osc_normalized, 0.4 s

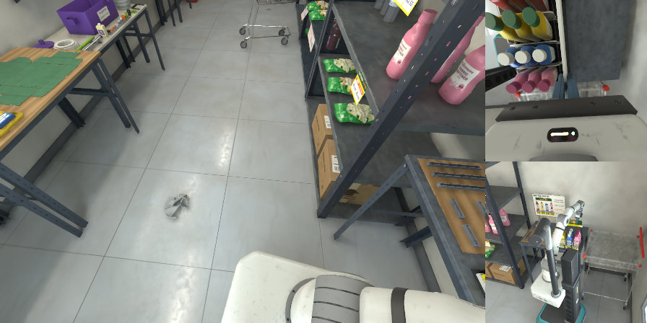R 63 -646 1116, 18 2 -98, 16 -99 1, 4. Base. Camera -5 170 1524, 59 16 -79, 27 -96 0

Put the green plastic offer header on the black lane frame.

[0.000, 0.000, 0.000, -0.001, 0.007, 0.002, 0.65, 0.000, 0.000, 0.000]
